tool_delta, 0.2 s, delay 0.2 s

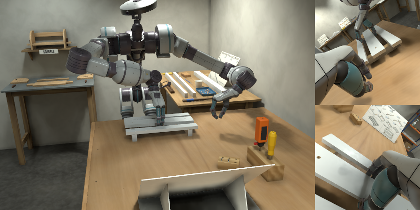R -9 632 1636, -3 100 0, 15 0 -99, 66, tips 21 12 153, 29 98 155, 6 99 154. L 328 606 1619, -15 99 -3, 97 15 16, 8, tips 21 -44 153, 29 -73 155, 6 -72 155. Base. Camera 1496, -1 31 95, 100 3 0

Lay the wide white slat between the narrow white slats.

R501500502499503500485t500508500i500495500m500497500 L500500500500500500499t500500500i500500499m500500499 B500500500
